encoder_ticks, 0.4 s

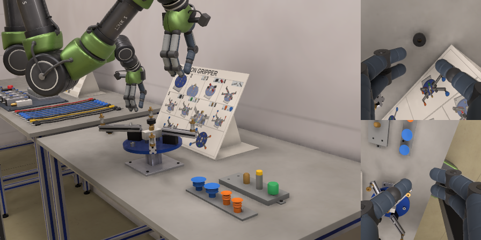R joints 31 4 132 39 -111 137, 424 -348 346, 0 1 -100, -82 -57 0, 23, tips 0 -20 145, 12 20 147, -12 20 146. L joints -1 -9 107 -29 -70 -131, 452 268 133, -1 1 -100, 71 71 0, 36, tips 0 27 145, 12 -26 147, -12 -26 147. Torso joints 833. Base. Camera 76 -1347 490, 31 92 -25, 94 -33 -5
2396,2089,3546,2491,787,3608,23,0,-20,145,12,20,147,-12,20,146,2042,1942,3265,1713,1250,554,36,0,27,145,12,-26,147,-12,-26,147,833,0,0,2048

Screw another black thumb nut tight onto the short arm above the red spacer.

2395,2089,3545,2490,788,3608,23,0,-21,145,12,20,147,-12,19,147,2053,1943,3119,1686,1384,628,36,0,27,145,12,-26,147,-12,-26,147,833,0,0,2048
